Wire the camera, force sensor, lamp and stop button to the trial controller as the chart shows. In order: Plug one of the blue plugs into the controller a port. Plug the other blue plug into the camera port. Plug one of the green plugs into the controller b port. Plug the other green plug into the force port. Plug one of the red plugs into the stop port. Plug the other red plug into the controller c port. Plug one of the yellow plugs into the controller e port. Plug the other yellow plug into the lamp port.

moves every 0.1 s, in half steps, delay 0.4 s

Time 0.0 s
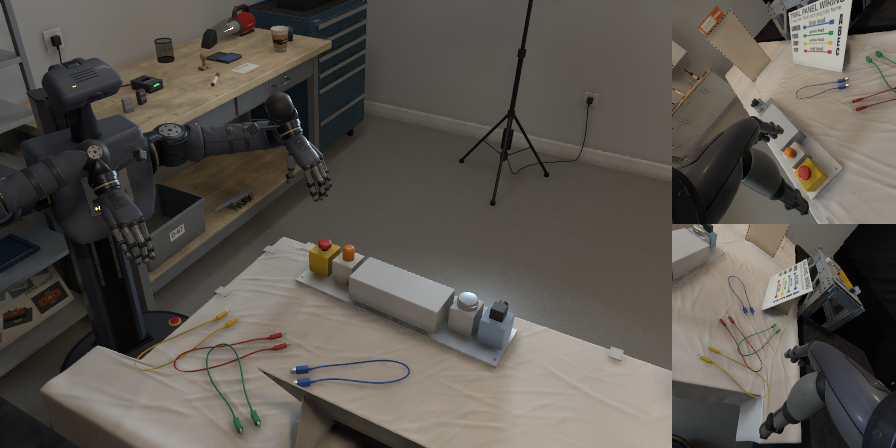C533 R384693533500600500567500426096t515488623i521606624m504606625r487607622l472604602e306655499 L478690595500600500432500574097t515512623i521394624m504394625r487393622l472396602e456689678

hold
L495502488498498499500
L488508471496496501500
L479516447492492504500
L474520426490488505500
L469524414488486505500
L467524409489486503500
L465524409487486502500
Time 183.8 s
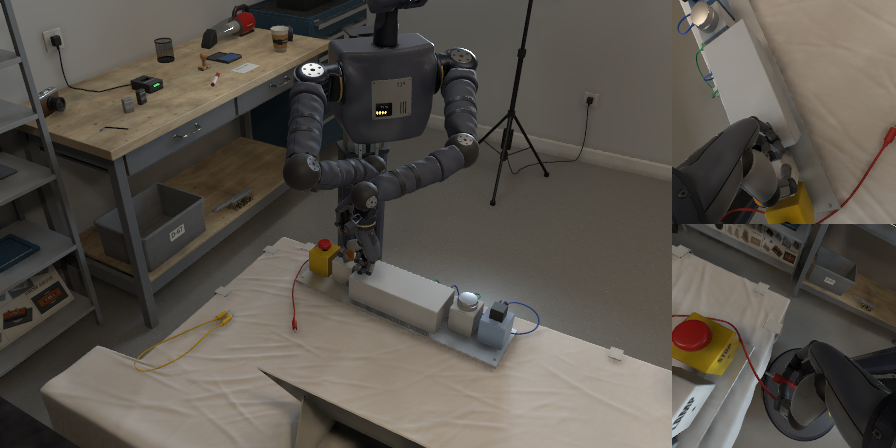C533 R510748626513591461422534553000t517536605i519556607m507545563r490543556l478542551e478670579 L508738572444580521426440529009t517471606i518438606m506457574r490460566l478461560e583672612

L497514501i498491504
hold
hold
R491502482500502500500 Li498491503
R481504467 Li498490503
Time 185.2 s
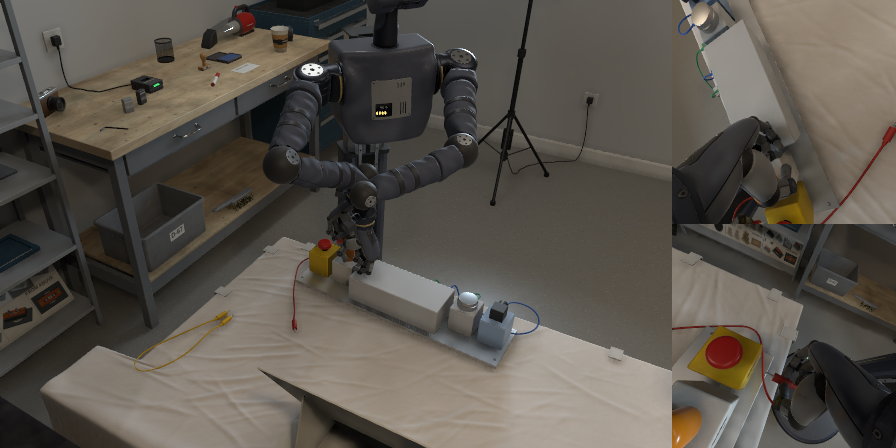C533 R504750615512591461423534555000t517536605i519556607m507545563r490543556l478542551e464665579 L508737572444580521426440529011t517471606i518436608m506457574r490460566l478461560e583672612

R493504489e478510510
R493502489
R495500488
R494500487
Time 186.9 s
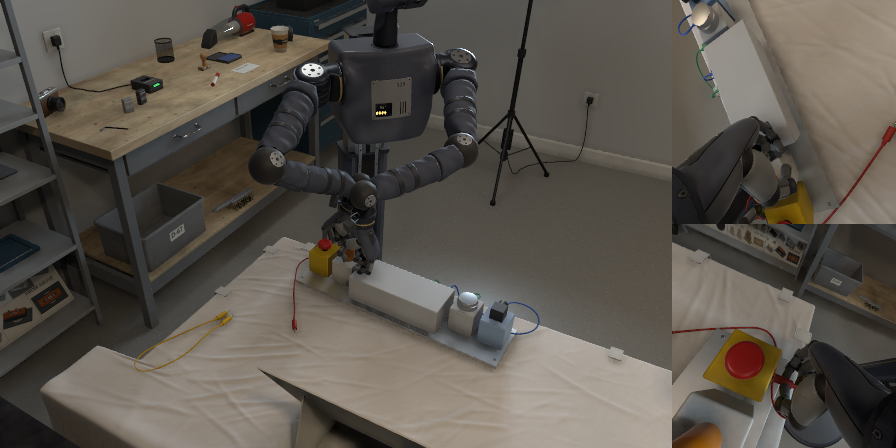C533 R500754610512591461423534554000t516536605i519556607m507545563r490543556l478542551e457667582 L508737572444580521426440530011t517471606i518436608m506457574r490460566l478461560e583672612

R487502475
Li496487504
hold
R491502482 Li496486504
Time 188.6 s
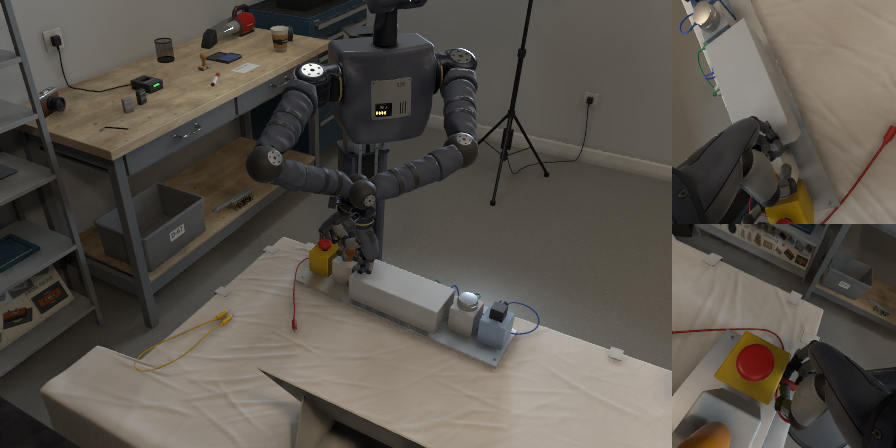C533 R498754608514590459420535549000t516536605i519556608m507545563r490543556l478542551e455666582 L508737573444580521425440529012t517471606i517433608m506457574r490460566l478461560e583672612

Rt501496500i500503500 L562486535
Rt501492502i499508499m500499505r500498504l500499504 L568496537
Rt501495501i499506500m500498507r500499503l500499503 L572502538500498500500
Rt501498501i499504500m500499508r500498507l501498506 L577504542i500501500e586500522
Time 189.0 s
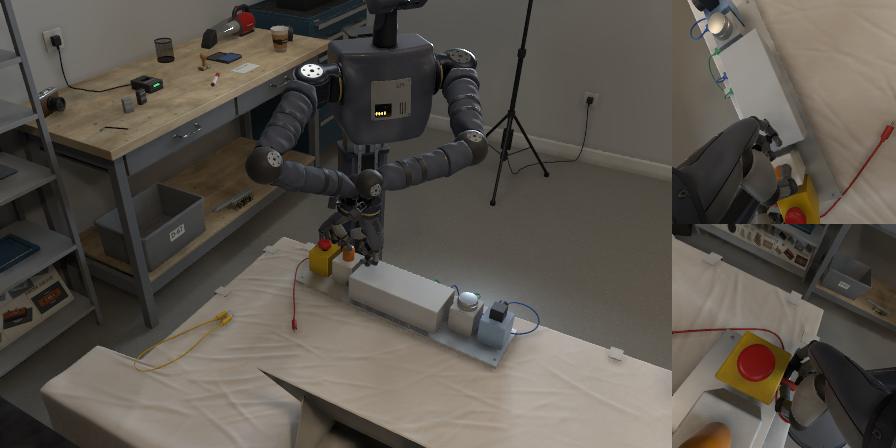C533 R498754608514591460420534550002t515535605i518558608m507545563r490543556l478542551e455666582 L511730573443579522426439529017t517472606i515423612m506457574r490460566l478461560e591668610

R501496503m499500506r500499504l500499503 L582504546499500502500
R497482510m499500505l500500503 L588504548499500502500
R498466520r500500502l500500502 L591506551
R513456538m500500502r500500502 L592506553500500500500
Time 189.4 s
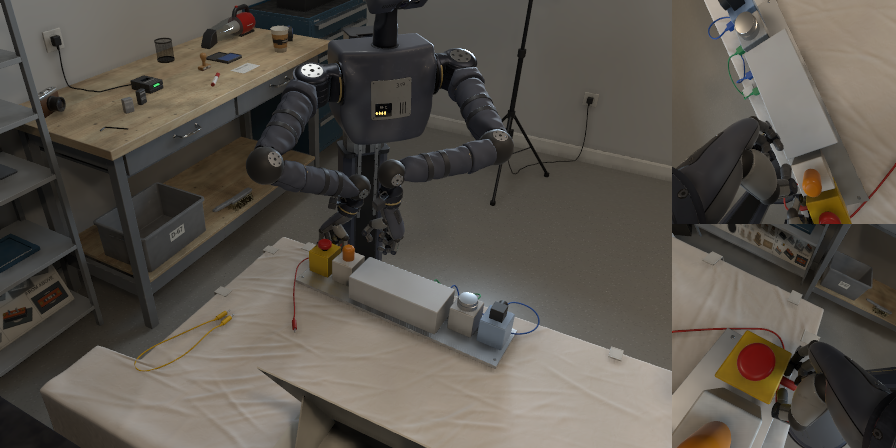C533 R499754608514590460420534550012t517528607i518565607m507544567r490541558l478541553e455666582 L526727582442579520426439528012t517471606i517433608m506457574r490460566l478461560e608669613

R528452549499498502500r500500502 L594506554e592492560
R535446528503494503500r500500502l501500501 L596504554500498500500e586486564
R531438495505488504500r500500502 L595504552500498500500e582486571
R523440470505486504500 L589504550e581490581
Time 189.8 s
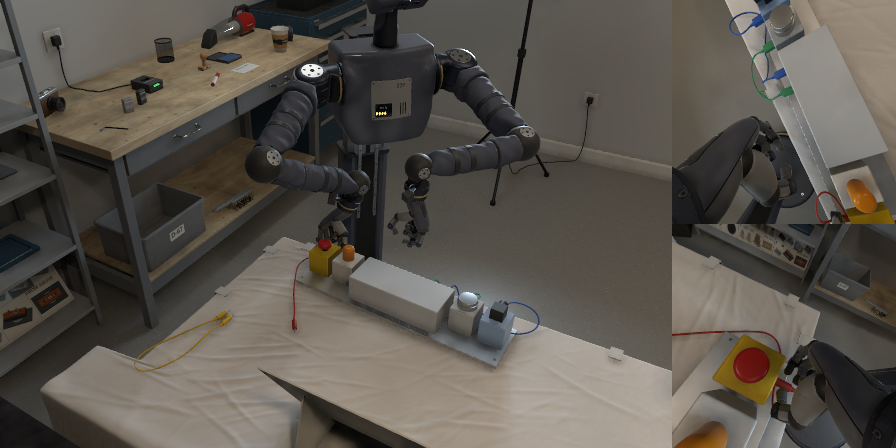C533 R498751610514591460420534550012t517528607i517566608m506543573r490540563l478540557e455665582 L545728592441579519427438528011t517471606i517434608m506457574r490460566l478461560e628669620

R512446458506486506500l500499501 L587506549500500500500e573486585
R503454451506486506500 L586504547497500501500e566480589
R500460448504486506500 L584504546e559476591
R493470445505488504500 L584504546500498500500
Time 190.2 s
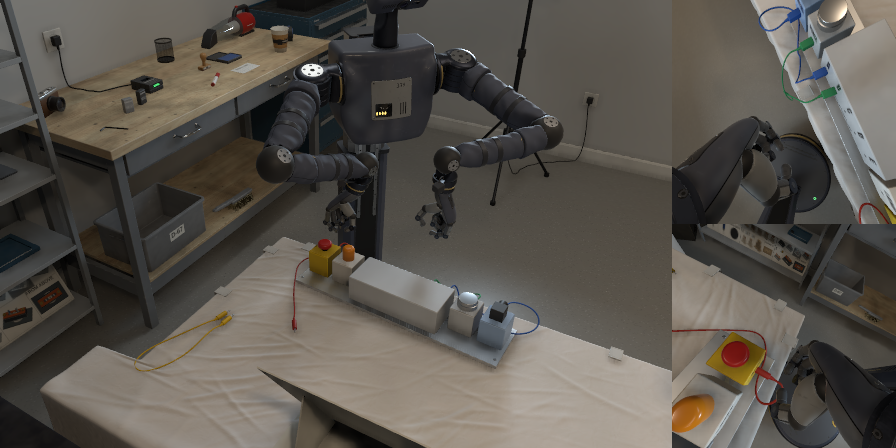C533 R505739615515591462418532546012t517528607i517566608m506544574r490540565l479540559e462663579 L565728603441579518427438528012t517471606i517434608m506457574r490460566l478461560e647667634

R486480445504488506500 L584504546500498500500
R482484446503488505500 L582504546
R481486448503488505500 L580504545
R478490446503488505500e472470510 L582504546498498499500
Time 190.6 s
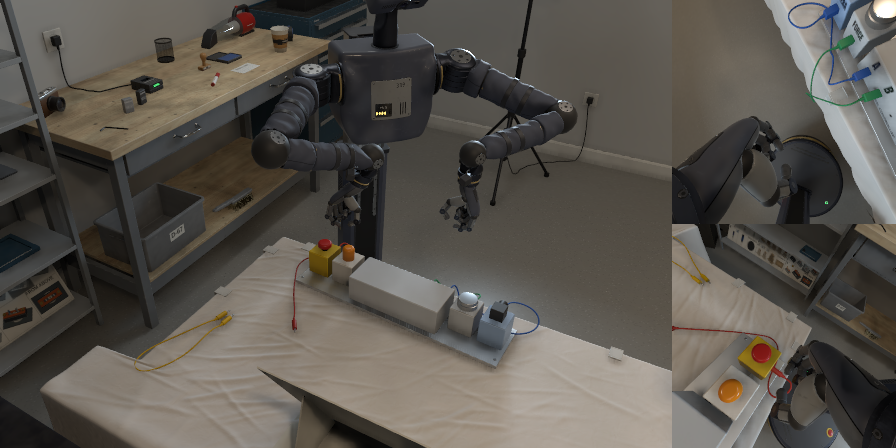C533 R506728605515594468412527539012t517528607i517566608m506544574r490540566l479539560e460652578 L583729613440578517427438529012t517471606i517434608m506457574r490460566l478461560e662663653

R476496446503488505500 L582504546
R474498445503488505500 L584504546
R472500445504488506500 L586504547499500502500
R471506442504488506500 L584504546
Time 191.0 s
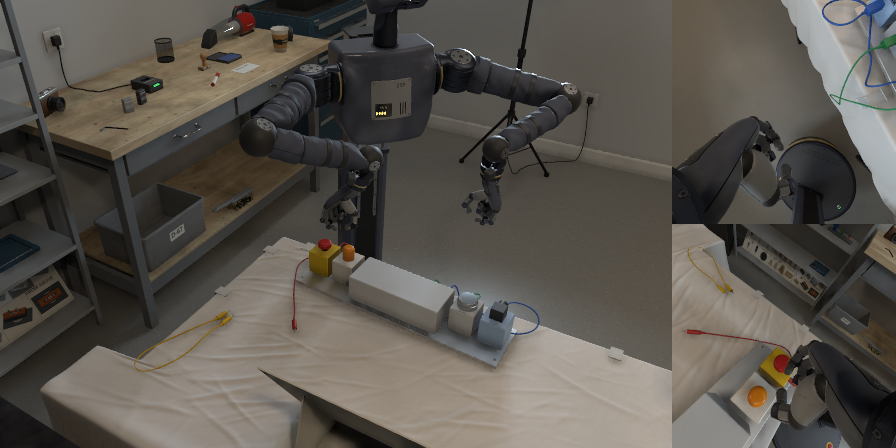C533 R503725594514595472408523532012t517528607i517566608m506544574r490540566l479539560e452646579 L601730623440578516427438528012t517471606i517434608m506457574r490460566l478461560e670658675

R469512441502488507500 L578504544498498499500
R466518443502486507500 L564502536
R466526443504484508500 L546502526
R462534441504484508500 L529502516500500500500
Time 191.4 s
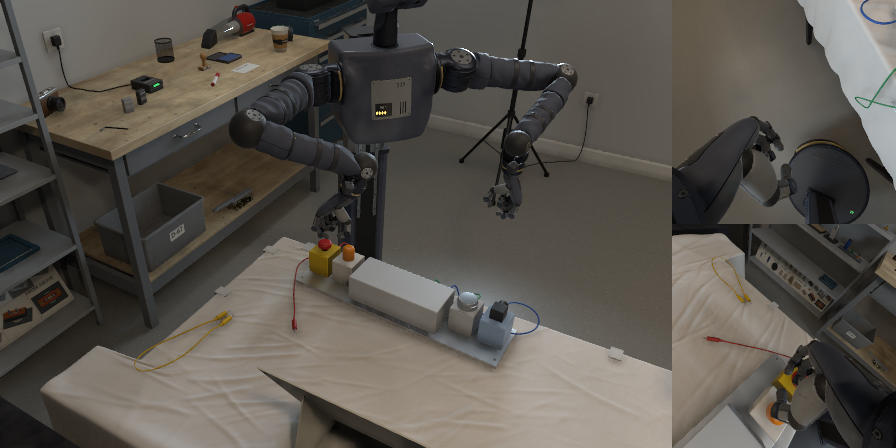C533 R497724582513596477405519524012t517528607i517566608m506544574r490540566l479539560e446641582 L619731632439578514427438528012t517471606i517434608m506457574r490460566l478461560e672650696

R459542440503482509500 L516500507
R457554440503480509500 L508500502
R455566439503480509500e502536501
R453574443501480509500e499540502
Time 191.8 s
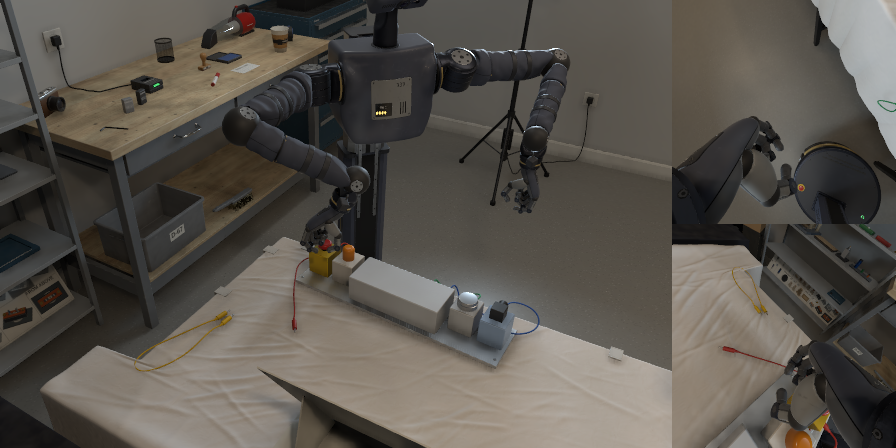C533 R491727572511597480402514516012t517528607i517566608m506544574r490540566l479539560e443641584 L632732640439578513427438528012t517471606i517434608m506457574r490460566l478461560e670644710

R455572445501480509500e501544503
R466556457501484509500e501542504
R477538474500490506500e501532504
R486522485499494504500 L499500502
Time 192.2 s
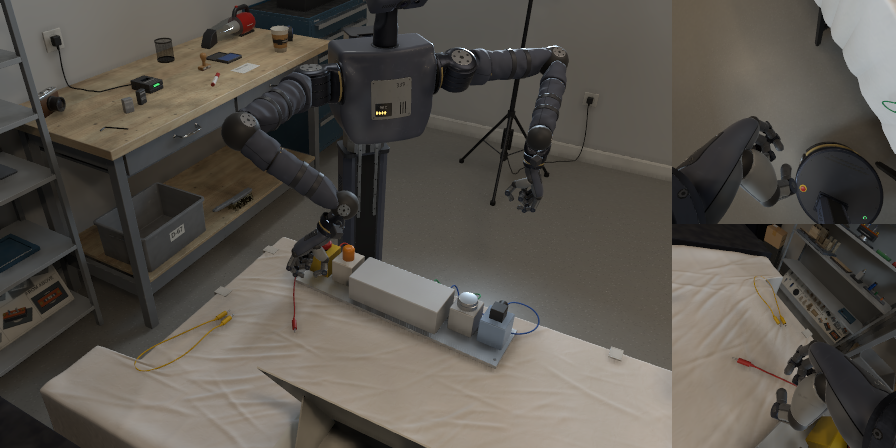C533 R482737559507599485400507502012t517528607i517566608m506544574r490540566l479539560e442646584 L635732641439578513427438528012t517471606i517434608m506457574r490460566l478461560e669643712

R494512492
R499504496
hold
R500500500
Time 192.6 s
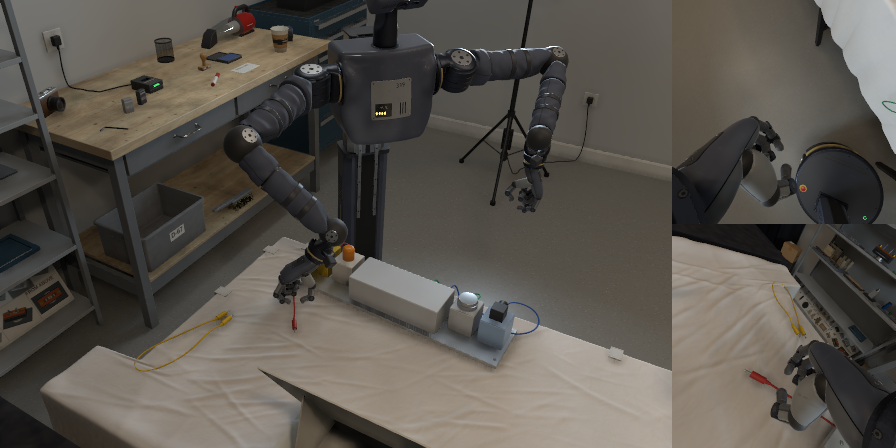C533 R473751548502599487401501489012t517528607i517566608m506544574r490540566l479539560e442654585 L635732641439578513427438528012t517471606i517434608m506457574r490460566l478461560e669643712

L500500500
hold
hold
hold
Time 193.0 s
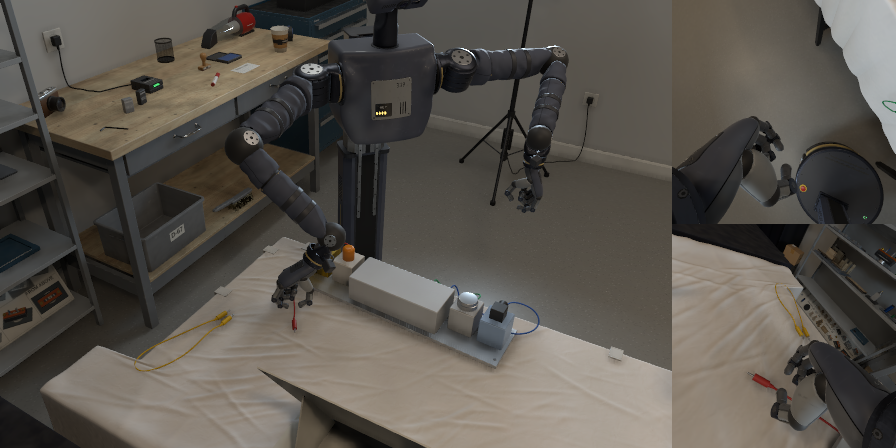C533 R472753547501599487401500488012t517528607i517566608m506544574r490540566l479539560e443655585 L635732641439578513427438528012t517471606i517434608m506457574r490460566l478461560e669643712

hold
R502500501
R502500501500498500500
hold
R499498502500500500500
R500506494
R501520479
R500532473
R502536475498502499500
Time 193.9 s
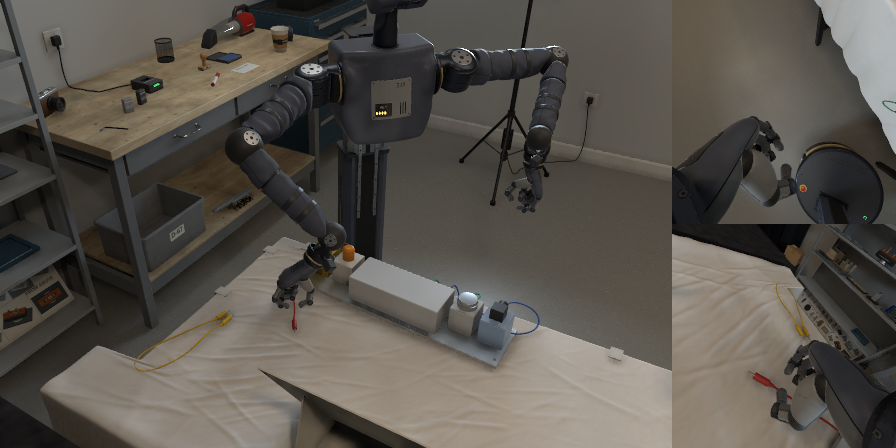C533 R472753547502599487401500487012t517528607i517566608m506544574r490540566l479539560e443655585 L635732641439578513427438528012t517471606i517434608m506457574r490460566l478461560e669643712

R499534483498502499500
R500532494
R500524500
hold
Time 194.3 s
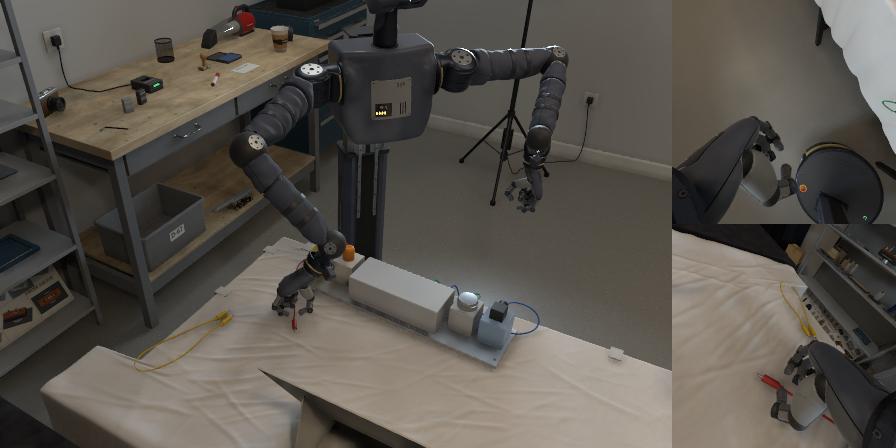C533 R472758543501599487401500488012t517528607i517566608m506544574r490540566l479539560e446657584 L635732641439578513427438528012t517471606i517434608m506457574r490460566l478461560e669643712

hold
hold
R498500499t500505500i500495500
hold
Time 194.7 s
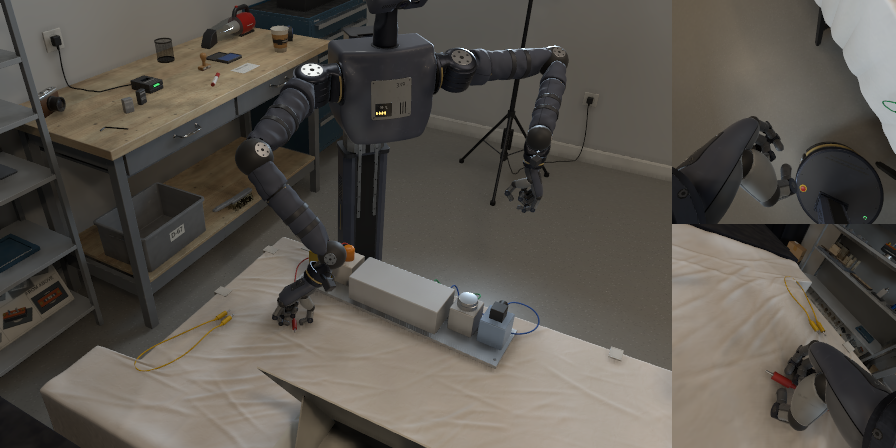C533 R472764542502599486401500488012t517528607i517566608m506544574r490540566l479539560e449662583 L635732641439578513427438528012t517471606i517434608m506457574r490460566l478461560e669643712

Ri501495500
Ri501495500
Ri501495500
Rt500501500i500495500
Rt500503500i500500499
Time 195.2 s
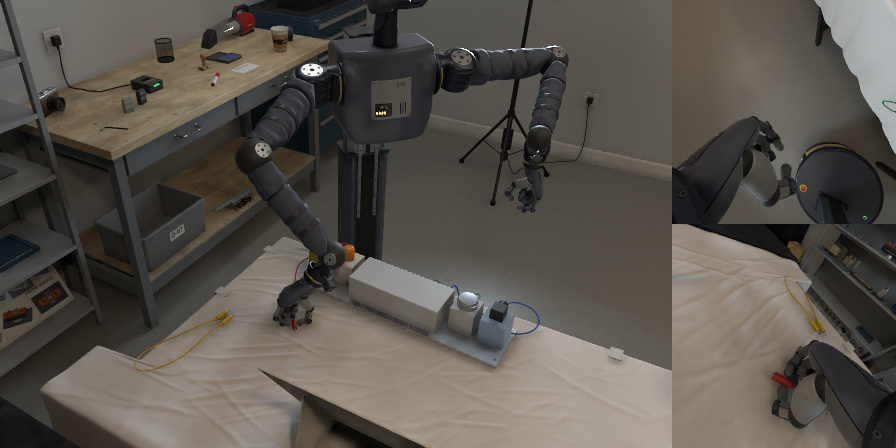C533 R472764542502599486401500488006t517532607i518562608m506544574r490540566l479539560e449662583 L635732641439578513427438528012t517471606i517434608m506457574r490460566l478461560e669643712

Rt501505496i501494496m500500499r500500499l500501499
Rt502512492i503487491m500500497r500500497l501500497
Rt503517488i504482488
Rt502517491i504484490m500500497r500500497l501501497
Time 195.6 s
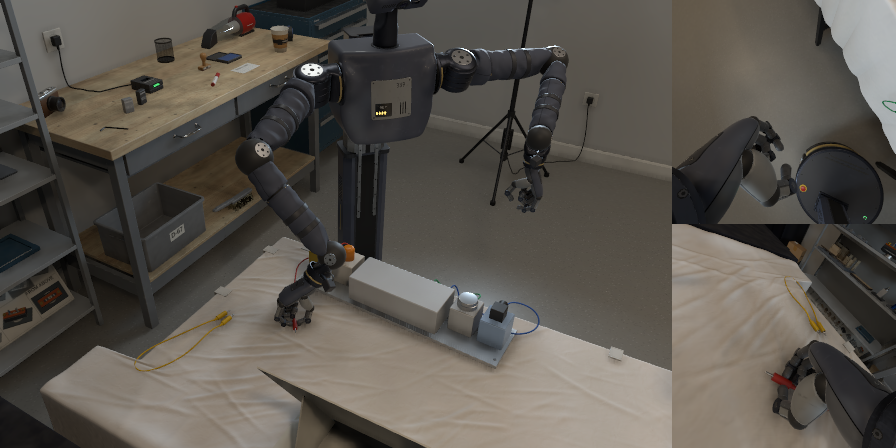C533 R472764542502599486401500488003t517533607i518558608m506544574r490540566l479539560e449662583 L635732641439578513427438528012t517471606i517434608m506457574r490460566l478461560e669643712

Rt502517491i504483490m500500497r500500497l501500497
Rm500500497
Rm500500497r500500497l500500498
Rm500500497r500500497l500500498
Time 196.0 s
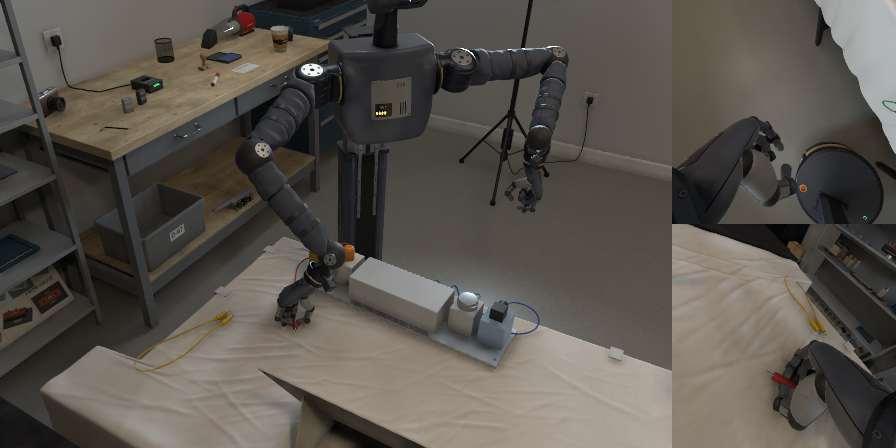C533 R472764542502599486401500488000t518536604i519556606m506544571r490540563l479539557e449662583 L635732641439578513427438528012t517471606i517434608m506457574r490460566l478461560e669643712

R500488500
R500466500m500500497r500501497l500501498
R493452515503502499500
R483452541505508497500
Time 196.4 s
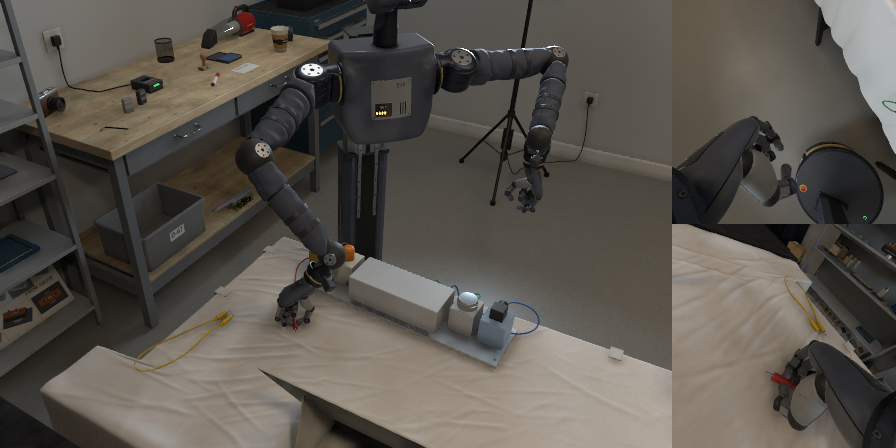C533 R472764542502599486401500488000t518536605i519556607m506544568r490540560l479539554e449662583 L635732641439578513427438528012t517471606i517434608m506457574r490460566l478461560e669643712

R470458566505516497500m500501498r499501499l500501499
R464466585508520496500
R461474599509522497500e440480537
R464478604509522497500i504483488r500502499l500501499e443480538
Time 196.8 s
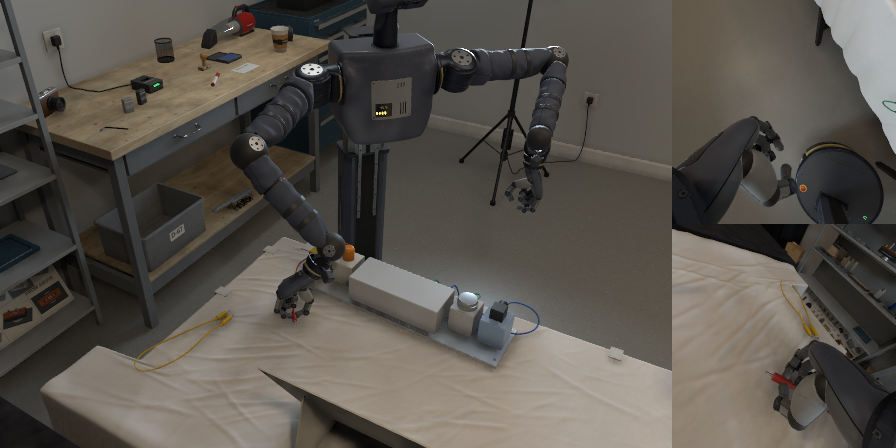C533 R471757544502599487401501490000t518536605i519556607m506544565r491541557l479540552e446658584 L635732641439578513427438528012t517471606i517434608m506457574r490460566l478461560e669643712

R472482606511520497500
R480484607511518497500
R488488608513516500500
R498490609516514501500
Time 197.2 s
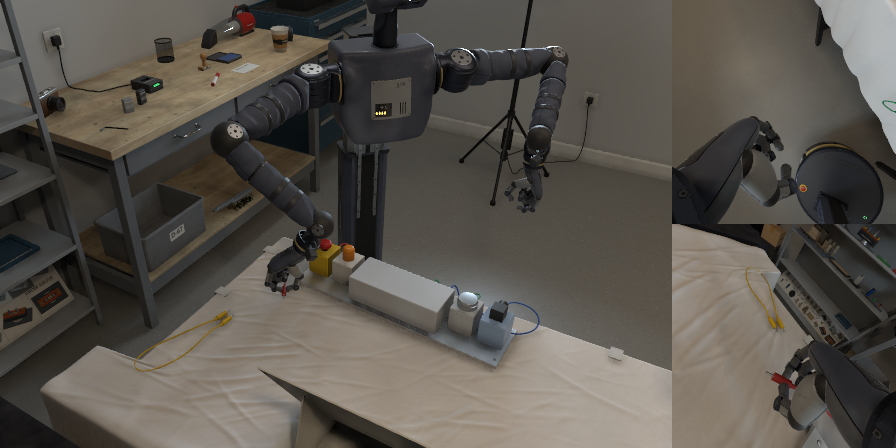C533 R465750560503600491400503502000t518536605i519556607m506545563r490542556l478541551e433653591 L635732641439578513427438528012t517471606i517434608m506457574r490460566l478461560e669643712

R511492609520510502500
R522496606524506504500e511512491
R534498602526502504500e525516476
R544498598526500504500e541522465
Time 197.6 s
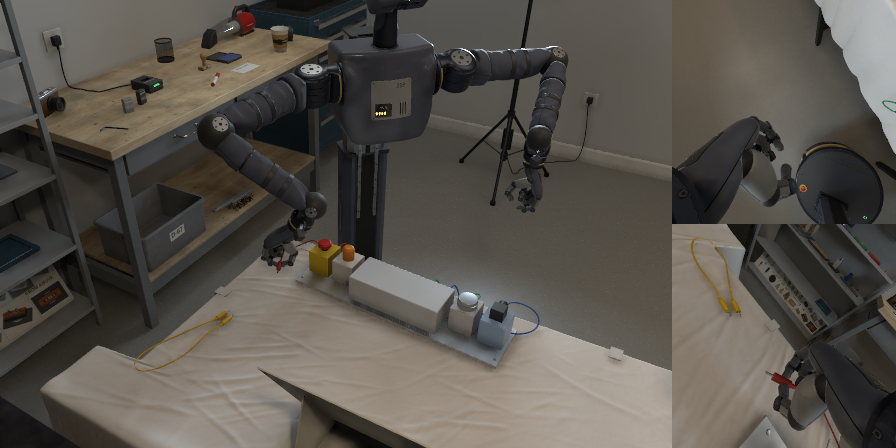C533 R460746586504600499402504517000t518536605i519556607m506545563r490543556l478542550e424652599 L635732641439578513427438528012t517471606i517434608m506457574r490460566l478461560e669644712

R553498595528498503500e552534462
R561496591528494503500
R569496584527492500500
R578496576525492500500
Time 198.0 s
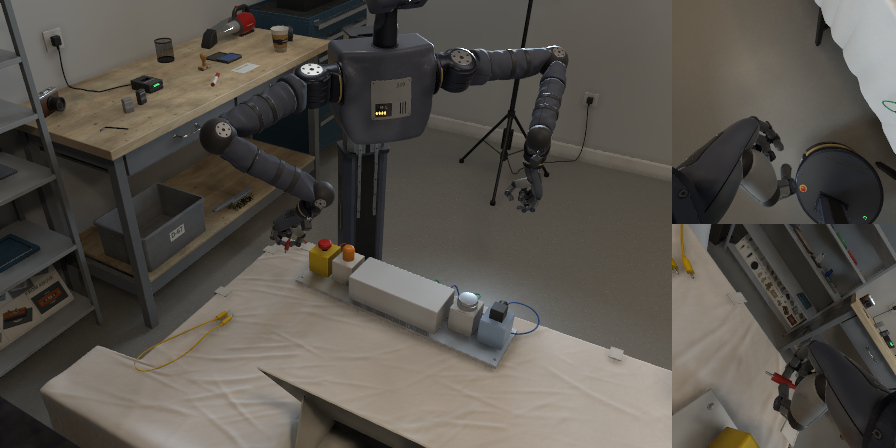C533 R466745609501599516402498521000t518536605i519556607m506545563r490543556l478542550e425654598 L635732641439578513427438528012t517471606i517434608m506457574r490460566l478461560e669643712

R588496565517494493500
R596494553505494485500
R601494537496496480500e585530477
R605496520492498479500
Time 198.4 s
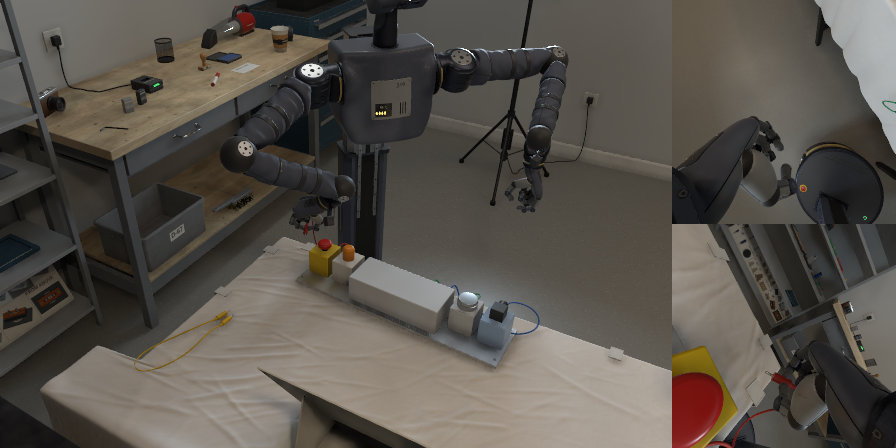C533 R477744626499595532402493517000t518536605i519556607m506545563r490543556l478542550e438663589 L635732641439578513427438528012t517471606i517434608m506457574r490460566l478461560e669643712

R601496501487502477500
R588498489481508475500
R574500478477512474500
R571502469475514473500
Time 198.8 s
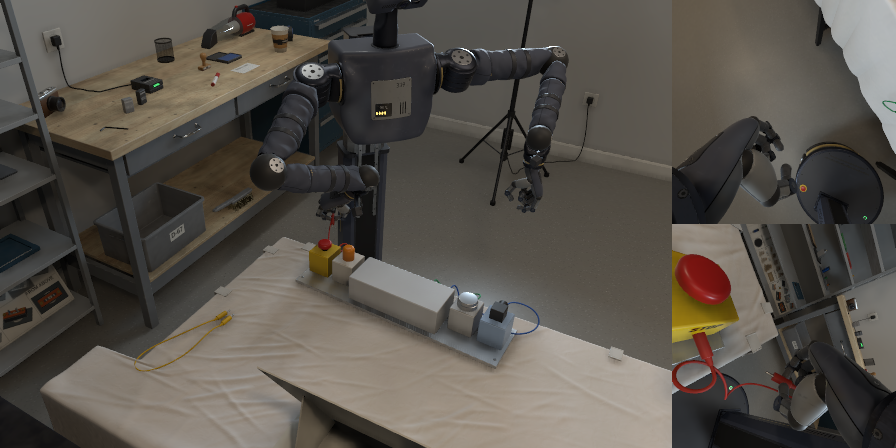C533 R500743638506593536401502512000t518536605i519556607m506545563r490543556l478542550e457672583 L635732641439578513427438528012t517471606i517434608m506457574r490460566l478461560e669643712

R571502462473516472500
R571504458475518475500
R572506452476520477500
R572508448477524480500
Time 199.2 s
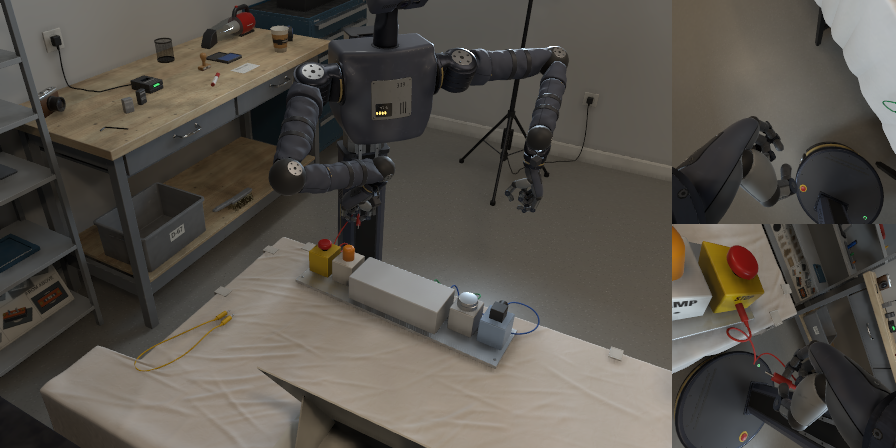C533 R519743635524594522404521516000t518536605i519556607m506545563r490543556l478542550e469674581 L635732641439578513427438528012t517471606i517434608m506457574r490460566l478461560e669643712

R573508444479526481500
R572508441479528481500
R572508439480528483500
R572510439483532488500e540504500
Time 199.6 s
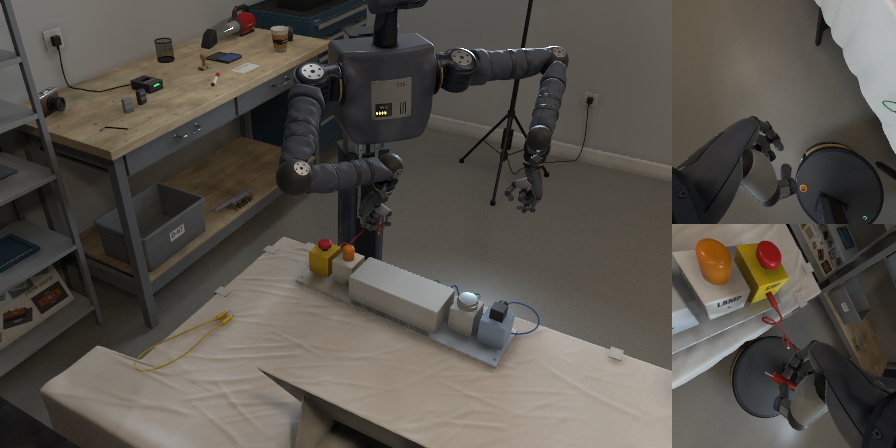C533 R535744624542591500412541523000t518536605i519556607m506545563r490543556l478542550e473674581 L635732641439578513427438528012t517471606i517434608m506457574r490460566l478461560e669643712

R573510438484534491500
R575508436486536491500
R564508445490530492500
R547506460492522493500
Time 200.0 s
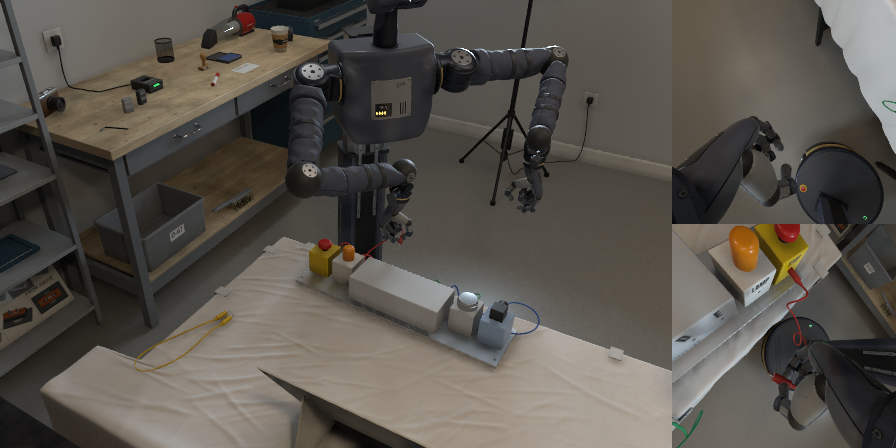C533 R551746611550583477423555533000t518536605i519556607m506545563r490543556l478542550e479676581 L635732641439578513427438528012t517471606i517434608m506457574r490460566l478461560e669643712

R526504477495514496500
R514502488497508497500
R506500494
hold
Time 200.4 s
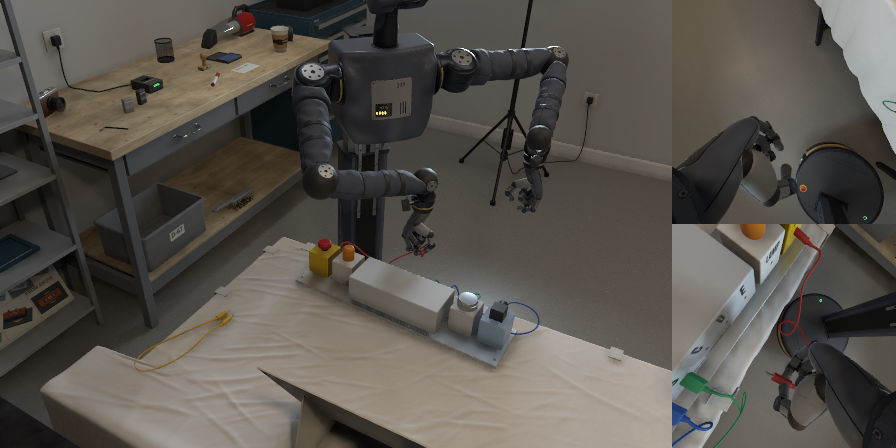C533 R565748597547578458436562544000t518536605i519556607m506545563r490543556l478542550e489678582 L635732641439578513427438528012t517471606i517434608m506457574r490460566l478461560e669643712

hold
R500500500
hold
hold
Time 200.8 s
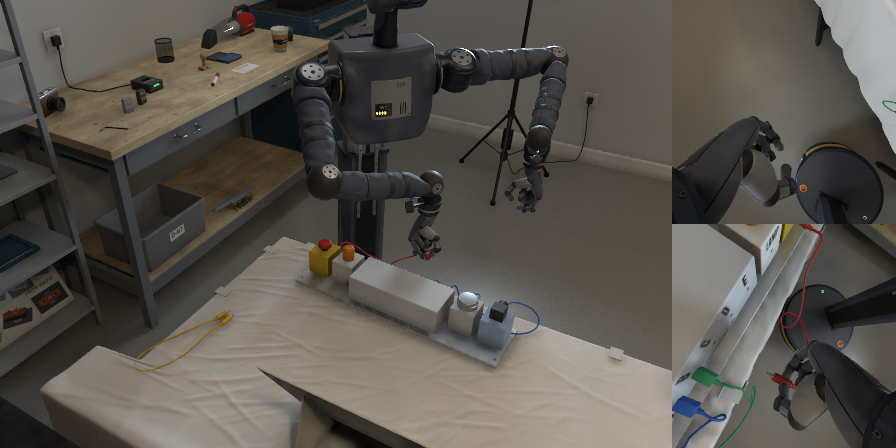C533 R568748595546576454439564546000t518536605i519556607m506545563r490543556l478542550e492679583 L635732641439578513427438528012t517471606i517434608m506457574r490460566l478461560e669643712

R491500489
R483500474500502500500
R474502458503504499500
R470502450503504499500
R471502455
R478502465500502500500
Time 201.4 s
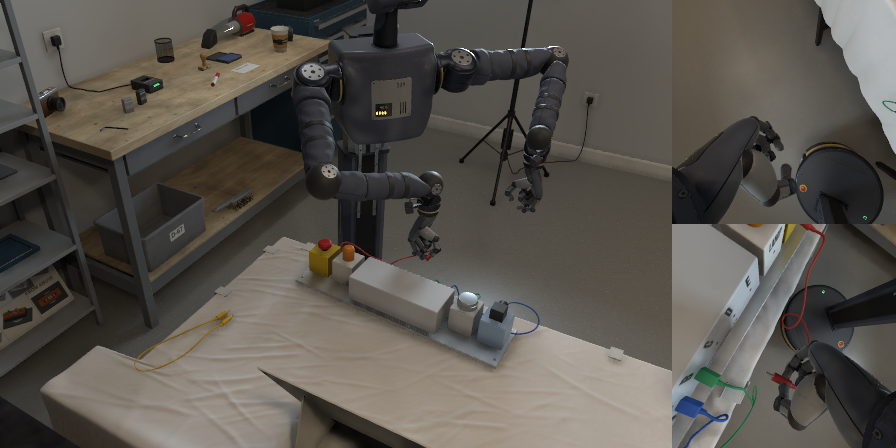C533 R567748593546576454439564546000t518536605i519556607m506545563r490543556l478542550e492678583 L635732641439578513427438528012t517471606i517434608m506457574r490460566l478461560e669643712

R480504470
R480508470
R483516475
R489522484t501516491i504482487
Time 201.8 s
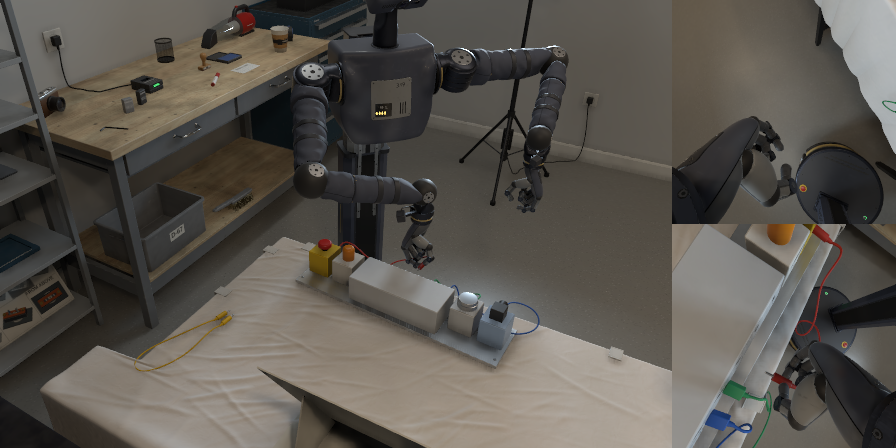C533 R561748584545577454441564548000t518536605i519556607m506545563r490543556l478542550e484676581 L635732641439578513427438528012t517471606i517434608m506457574r490460566l478461560e669643712

R494520492
R496514494
R496508494
R494504492
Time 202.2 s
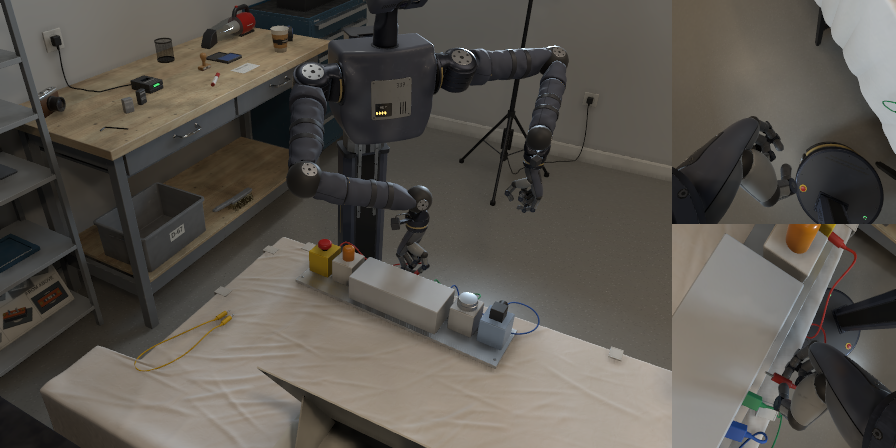C533 R558751578545577454441564549000t518536605i519556607m506545563r490543556l478542550e480676581 L635732641439578513427438528012t517471606i517434608m506457574r490460566l478461560e669643712

R492500491
R492498491
R493498489
R494500487
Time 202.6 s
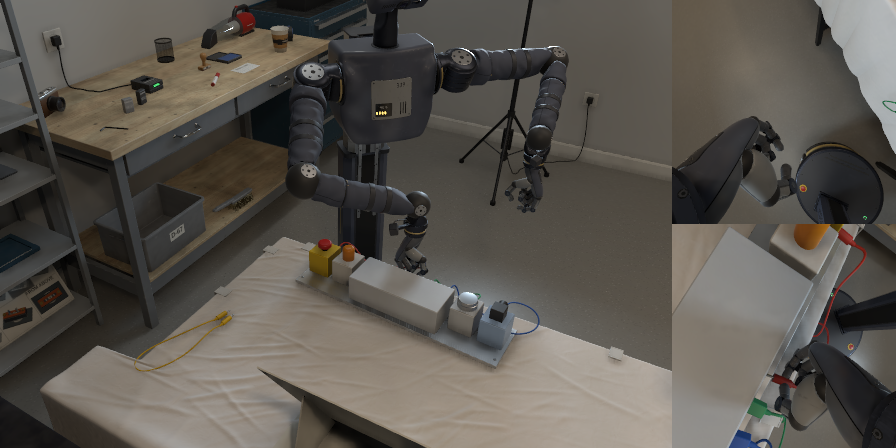C533 R557754577545577454441564549000t516536605i519556607m506545563r490543556l478542550e479677582 L635732641439578513427438528012t517471606i517434608m506457574r490460566l478461560e669643712

R494500487
Rt505516492
hold
R495498488500500500500
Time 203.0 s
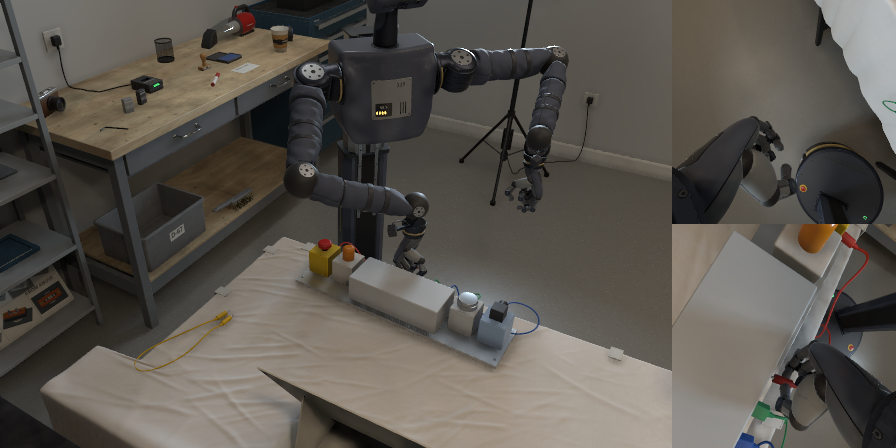C533 R556754576545577454441564549000t515536605i519556607m506545563r490543556l478542550e478677581 L635732641439578513427438528012t517471606i517434608m506457574r490460566l478461560e669643712

hold
hold
hold
R495500488501502498500
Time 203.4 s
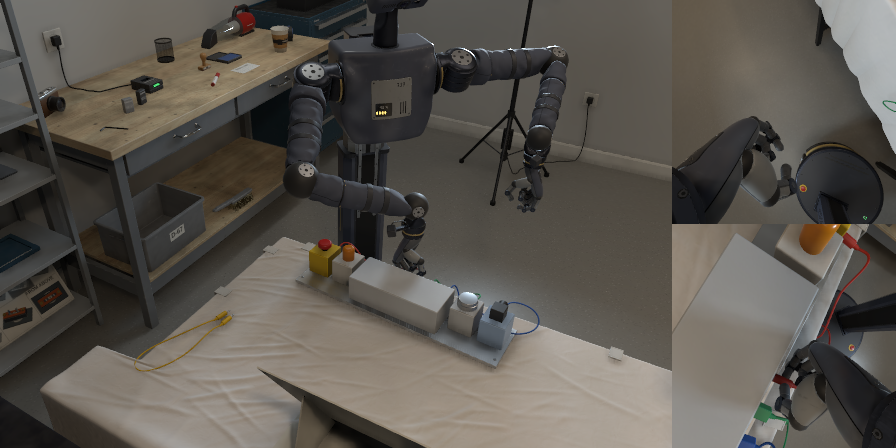C533 R555754575545577454441564549000t516536605i519556607m506545563r490543556l478542550e478677581 L635732641439578513427438528012t517471606i517434608m506457574r490460566l478461560e669643712

R490498480503504499500
R484498472503504499500
R481498467501504498500
R483498469t504517490i504482488
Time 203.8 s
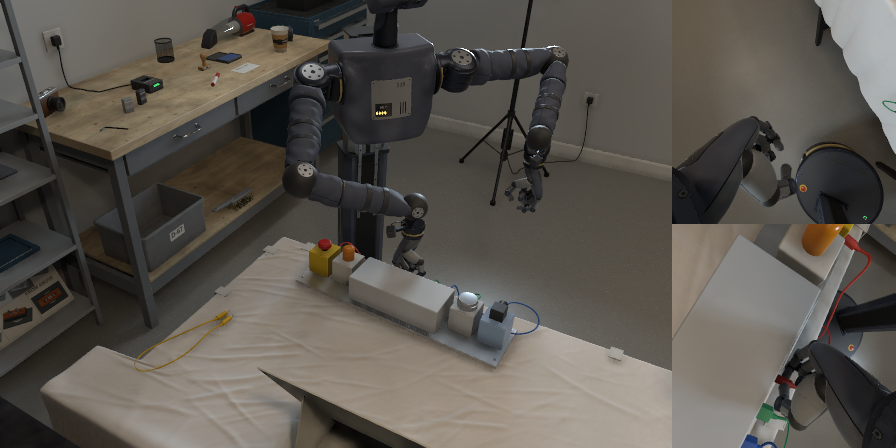C533 R555754575545577454441564549000t517536605i519556607m506545563r490543556l478542550e477677581 L635732641439578513427438528012t517471606i517434608m506457574r490460566l478461560e669643712

hold
hold
hold
R494500485497496503500
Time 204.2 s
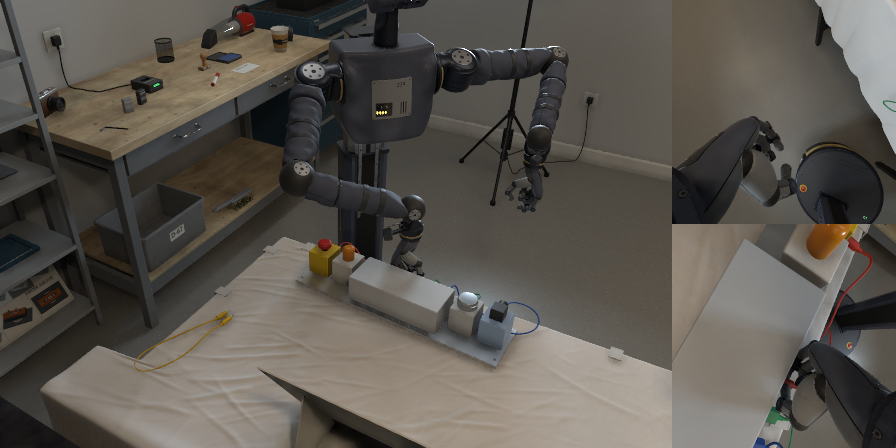C533 R554754573545577455443564552000t514536605i519557608m506545563r490543556l478542550e475676581 L635732642439578513427438528012t517471606i517434608m506457574r490460566l478461560e669643712

R498500493494492504500
R502500501492490506500
R505500504492490504500
R505500504495494503500
R503500503
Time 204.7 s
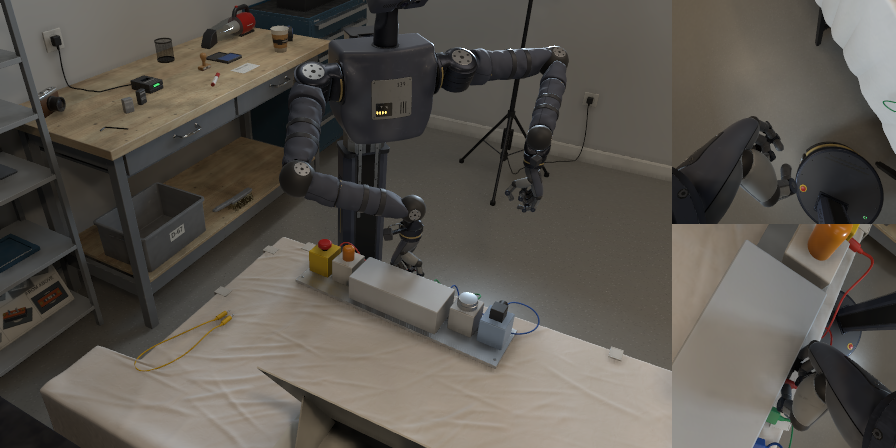C533 R554754572545577455442564551000t514537605i519557608m506545563r490543556l478542550e475676581 L635732642439578513427438528012t517471606i517434608m506457574r490460566l478461560e669643712

hold
hold
Rt502509496i502490495
Rt499500500i500499500
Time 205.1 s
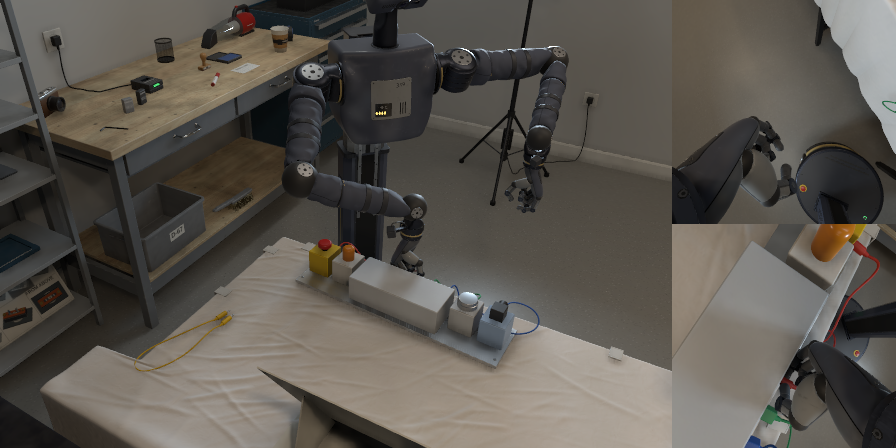C533 R554754573545576453438564544000t516536605i519556608m506545563r490543556l478542550e477676581 L635732641439578513427438528012t517471606i517434608m506457574r490460566l478461560e669643711

Rt500498500i500501500
Rt500497501i500503500
Rt500496500i499503499
Rt500493500i499507499m500499503r500499502l500499501
Rt501495500i499508499m500500506r500496504l501498505
Rt501498500i499505500m500500506r500499505l500498504
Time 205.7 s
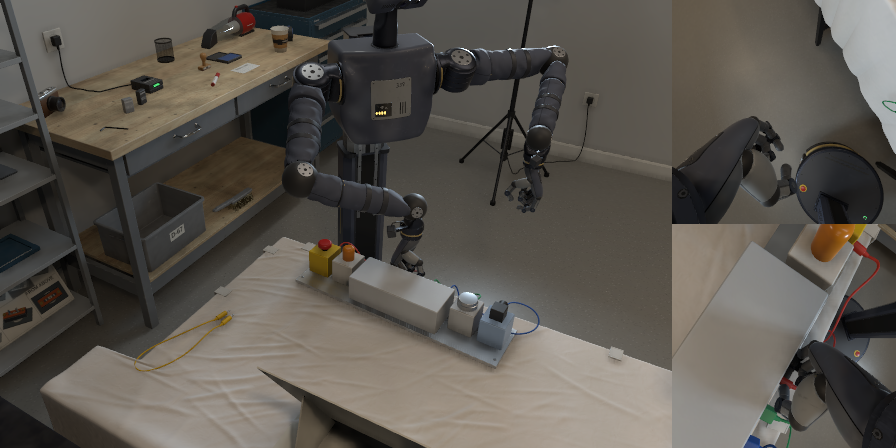C533 R554754573545576453437564544002t516534606i518558608m506545563r490543556l478542550e477676581 L635732641439578513427438528012t517471606i517434608m506457574r490460566l478461560e669643712

Rm500500506r500499503l501498506
Rm500499505r500501505
R494492504i500499500m500499504l501499504
R487476515m500500503
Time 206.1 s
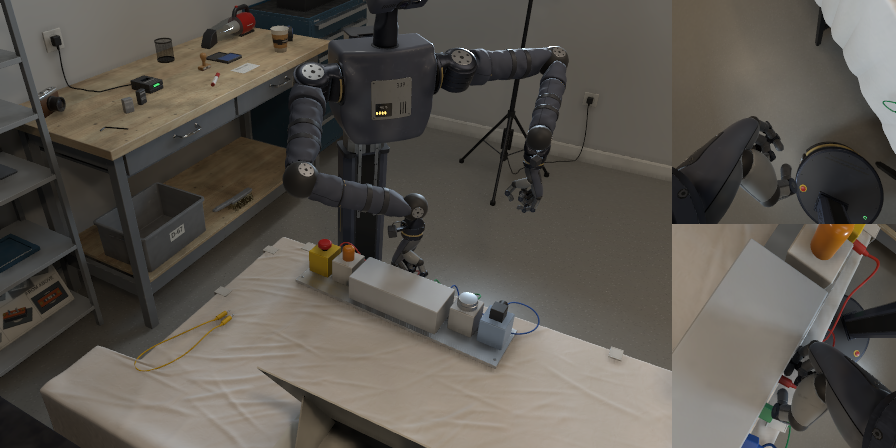C533 R555754573545576454437564544012t516528606i517566607m506544567r490541558l478540553e478676581 L635732641439578513427438528012t517471606i517434608m506457574r490460566l478461560e669643712

R492462531r500500502
R510452552l500500501e511482491
R514446555503504499500
R498440544508512496500r500499501
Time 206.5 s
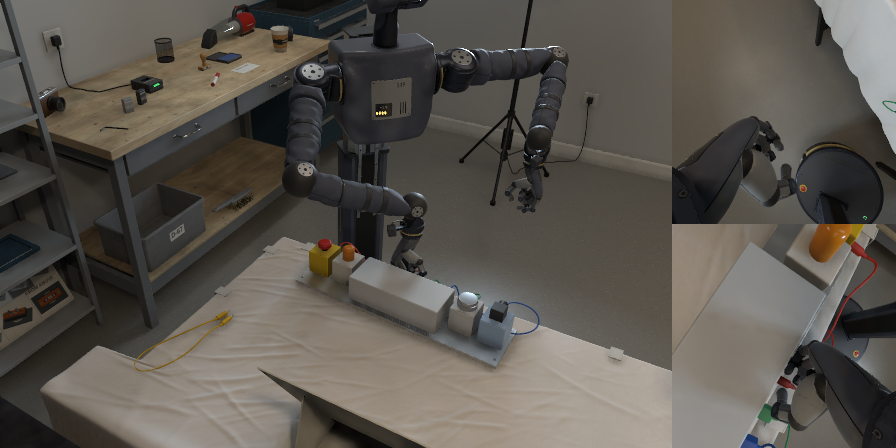C533 R554753574545576454437564544011t517528606i517566608m506543573r490541564l479539558e477676581 L635732641439578513427438528012t517471606i517434608m506457574r490460566l478461560e669643712

R472436522513522494500
R447436502518528491500
R435446487518532489500
R436458483518534491500
